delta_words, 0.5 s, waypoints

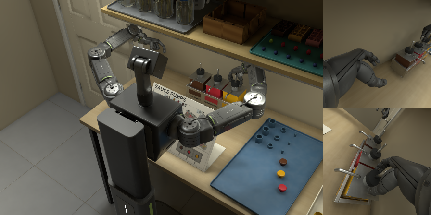R 318 1190 1522, 0 100 0, -56 0 83, 54, tips 13 6 104, 20 73 105, 5 72 105, -8 34 55, -18 33 50. L -82 1148 1778, 39 77 -51, -80 0 -60, 49, tips 13 -8 104, 20 -70 106, 5 -70 106, -8 -34 55, -18 -33 50. Base. Camera 1391, -4 66 75, 100 6 0

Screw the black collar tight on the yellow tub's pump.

R right 0 tipaway 0 close 9t500505500i500495500m500495500r500500499l500500500 L right 0 close 1t500501500i500500500m500500500l500500500 B500500500
